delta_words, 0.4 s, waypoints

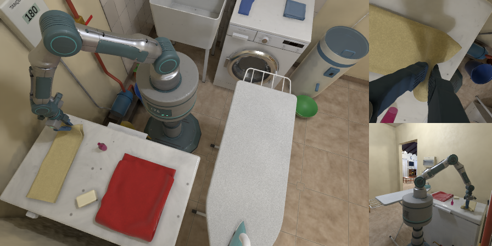R -597 1035 418, 0 100 0, 19 0 98, 7. Camera 1092, 2 92 39, 100 -2 0

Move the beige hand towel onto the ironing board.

R left 7 up 142 near 33 tipnear 1 tipleft 2 close 7
